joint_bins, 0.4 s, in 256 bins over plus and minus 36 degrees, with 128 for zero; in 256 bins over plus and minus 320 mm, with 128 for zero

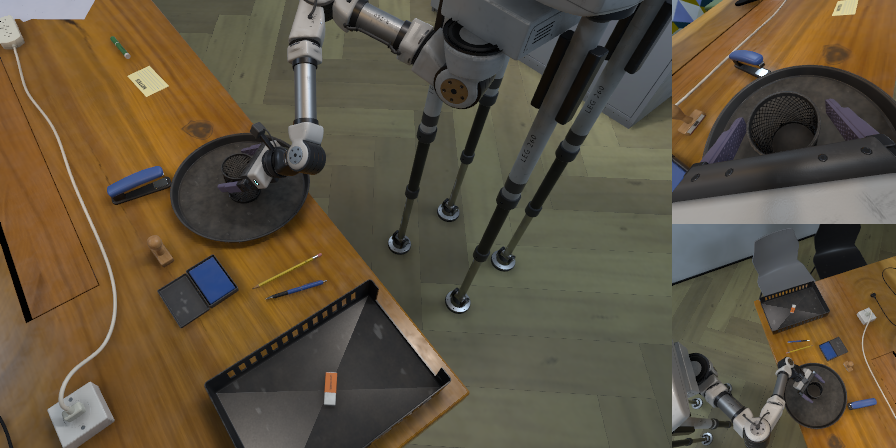R joints 71 107 -114 128 -144 91 -54, 699 -254 83, 45 -73 -51, -86 -52 -1, 110. Torso joints 555. Camera 954 469 934, -34 -44 -83, -79 62 -1

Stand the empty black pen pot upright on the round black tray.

143 139 172 142 167 137 106 255 128
